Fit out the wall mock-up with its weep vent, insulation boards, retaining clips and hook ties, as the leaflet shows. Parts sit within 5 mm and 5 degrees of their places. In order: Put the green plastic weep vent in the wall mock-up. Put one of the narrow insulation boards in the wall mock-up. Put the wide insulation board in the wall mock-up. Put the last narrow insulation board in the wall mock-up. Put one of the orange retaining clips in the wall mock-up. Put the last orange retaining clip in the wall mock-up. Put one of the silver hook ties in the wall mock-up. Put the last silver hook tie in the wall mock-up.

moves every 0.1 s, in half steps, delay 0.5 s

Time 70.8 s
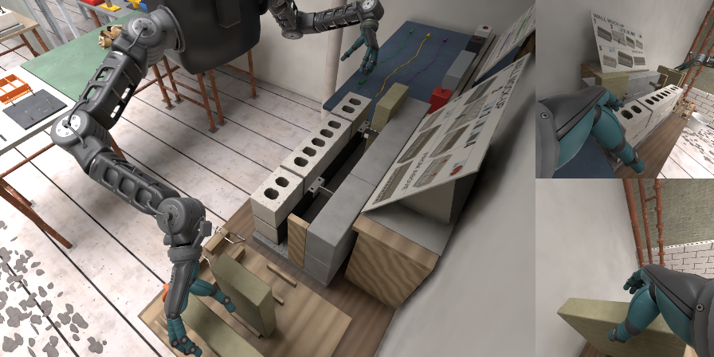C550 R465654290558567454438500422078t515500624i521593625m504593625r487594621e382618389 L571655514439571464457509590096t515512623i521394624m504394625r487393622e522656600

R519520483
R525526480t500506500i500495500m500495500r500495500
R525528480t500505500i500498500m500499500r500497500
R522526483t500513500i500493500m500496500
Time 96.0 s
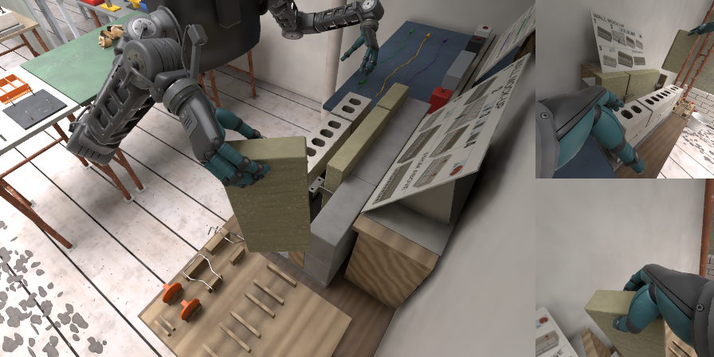C550 R495586339579561501502498400043t514517624i520575625m504575625r488575622e392619387 L571655514439571464457509590096t515512623i521394624m504394625r487393622e522656600

R540500539499462504500
R540500539499462504500
R540500539499462501500
R540500539500462503500
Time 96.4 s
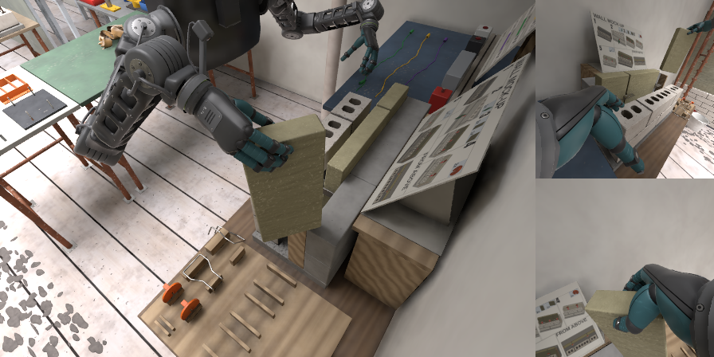C550 R503587348574563523531498405043t514517624i520575625m504575625r488575622e398619386 L571655514439571464457509590096t515512623i521394624m504394625r487393622e522656600

R540500539500462503500
R537500536500466503500
R527500526499474501500
R517498517500484500500
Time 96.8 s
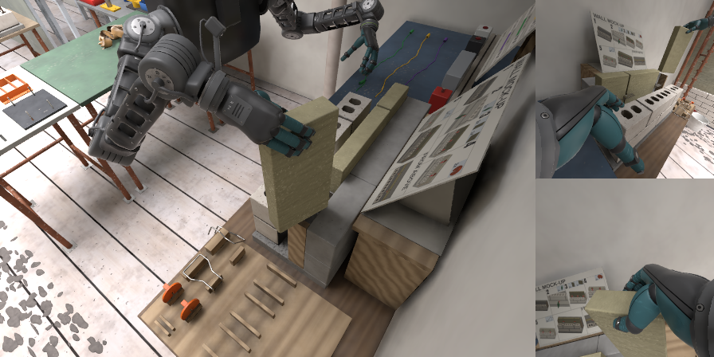C550 R510587356565565540553499415043t514517624i520575625m504575625r488576622e404619385 L571655514439571464457509590096t515512623i521394624m504394625r487393622e522656600

R507498507500492500500
R503500503
hold
hold
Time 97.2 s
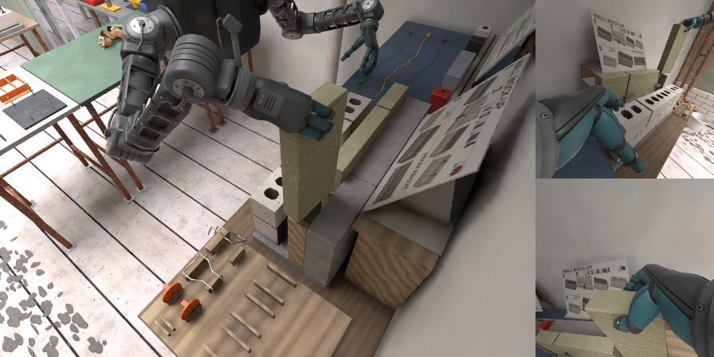C550 R518587365549566556575500434043t514517624i520575625m504575625r488576622e417617384 L571655514439571464457509590096t515512623i521394624m504394625r487393622e522656600

R503504503
R509508506501500501500t504546482r500493499
R514516508
R516522510
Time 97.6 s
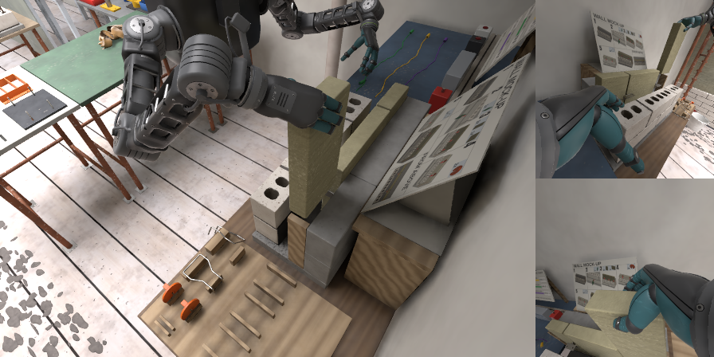C550 R520587367546566559579500438043t514517624i520575625m504575625r488576622e419617385 L571655514439571464457509590096t515512623i521394624m504394625r487393622e522656600

R511530508499500501500
R506532506
R500536500
R499540496
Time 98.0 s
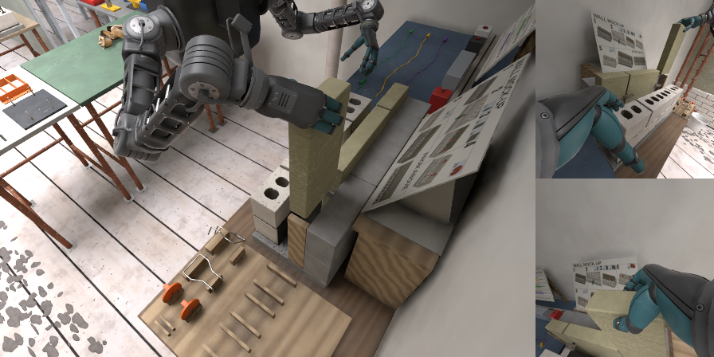C550 R520588368546566559579500438043t514517624i520575625m504575625r487576622e419617385 L571655514439571464457509590096t515512623i521394624m504394625r487393622e522656600

R499544496
R497548497
R499554499
R500560500
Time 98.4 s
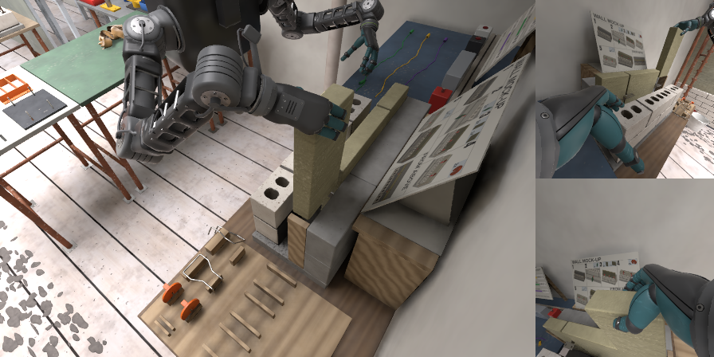C550 R523594369545567559579501438043t514517624i520575625m504575625r487576622e419620386 L571655514439571464457509590096t515512623i521394624m504394625r487393622e522656600

R503568500
R501574499
R501580499499500499500e475532515
R500580500
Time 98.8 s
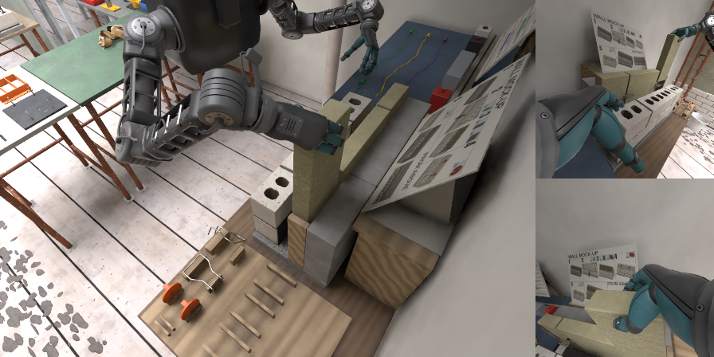C550 R522603369545567559579501439043t514517624i520575625m504575625r487576622e416625387 L571655514439571464457509590096t515512623i521394624m504394625r487393622e522656600

R500580500
R503578500
R503574500499500499500
R501568499
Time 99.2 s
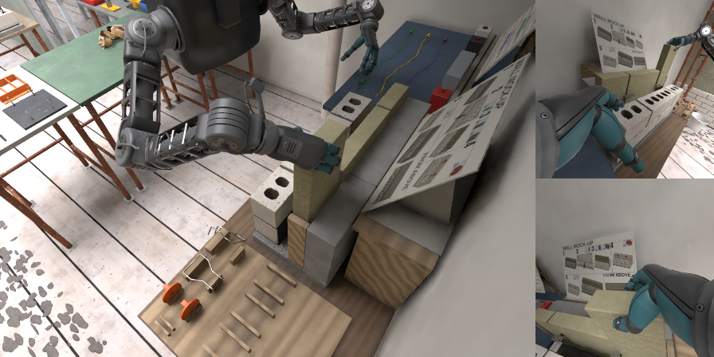C550 R523619369545567559579501439043t514517624i520575625m504575625r487576622e410634390 L571655514439571464457509590096t515512623i521394624m504394625r487393622e522656600

R501560499
R501550499
R501536499
R501522499
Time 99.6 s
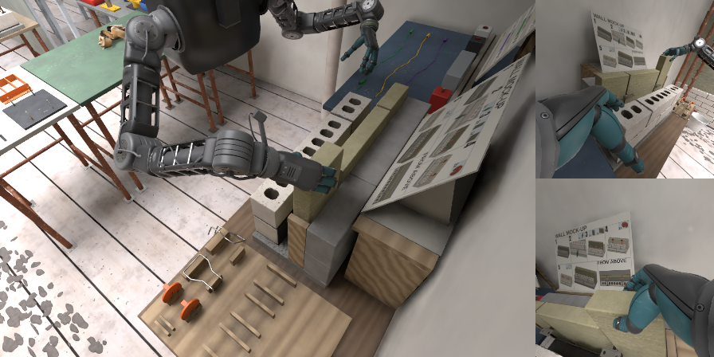C550 R523634369546567558579500438043t514517624i520575625m504575625r487576622e408639393 L571655514439571464457509590096t515512623i521394624m504394625r487393622e522656600

R501510499
hold
hold
R500498500
